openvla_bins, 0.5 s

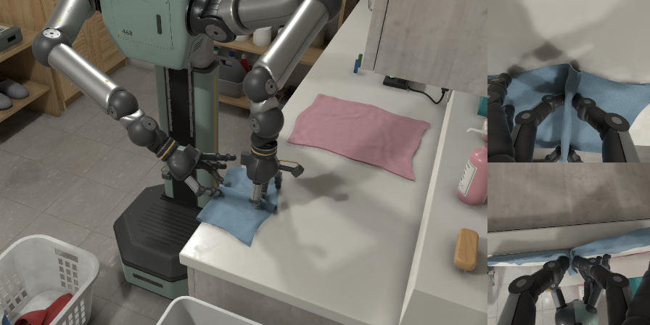R -65 68 1264, 76 62 19, 32 -61 72, 1, tips 0 -7 143, 23 103 129, 0 11 145, -23 103 129. L 39 94 1237, -5 80 60, -36 55 -75, 0, tips 0 10 145, 23 -79 144, 0 -7 146, -23 -82 144. Camera 1759, 3 -78 -62

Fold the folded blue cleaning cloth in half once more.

128 126 127 128 128 128 0 128 128 128 128 128 128 128 128 128 128 128 128 128 125 126 128 128 128 1 128 128 128 128 128 128 128 128 128 128 131 129
